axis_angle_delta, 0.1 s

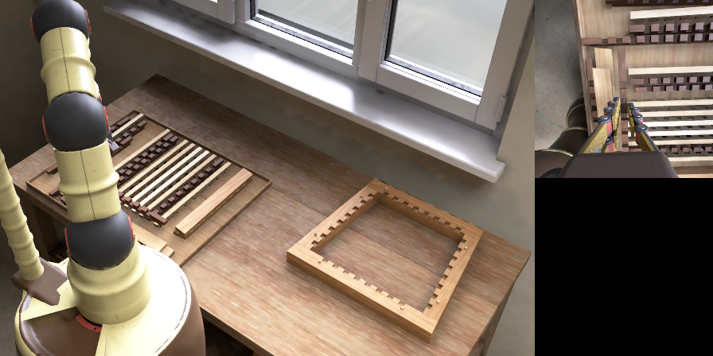R 365 417 88, 0 0 -100, 100 -1 0, 13. Base. Camera -485 -761 1388, 59 43 -68, 58 -81 0

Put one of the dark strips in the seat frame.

position: 0.7 -3.0 1.6; rotation: -1.00 0.04 0.00 0.2; gripper: 0.9
base: 0.0 0.0 0.0
